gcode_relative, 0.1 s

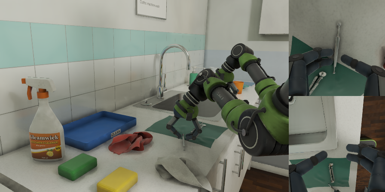R 456 -516 102, -1 0 -100, -100 -2 1, 39, tips 0 -29 130, 12 27 131, -12 27 131. L 500 -161 18, 4 1 -100, 90 44 4, 15, tips 0 17 129, 12 -16 131, -12 -16 131. Base. Camera 184 599 381, 53 -81 -24, -84 -55 1

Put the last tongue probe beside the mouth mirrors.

T1 G91 G1 X0.0 Y0.0 Z0.0 A0.0 B0.0 C0.0 S38.9
T2 G91 G1 X-0.1 Y0.3 Z-0.1 A0.0 B0.0 C0.0 S16.0
